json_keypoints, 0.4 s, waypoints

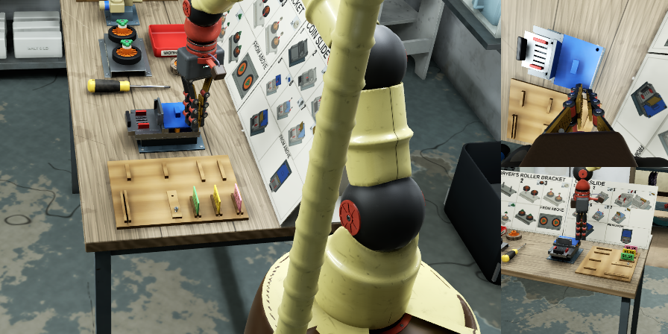R 669 -76 80, 0 0 -100, 1 -100 0, 8. Base. Camera -655 734 1113, 65 -48 -60, -53 -84 10
{"arm": {"points": [668.2, -76.0, 199.8, 668.6, -62.4, 79.8, 668.8, -90.0, 79.8]}, "base": [0.0, 0.0, 0.000]}

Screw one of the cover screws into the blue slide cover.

{"arm": {"points": [667.7, -75.1, 199.5, 671.6, -62.4, 79.6, 665.4, -88.2, 79.5]}}
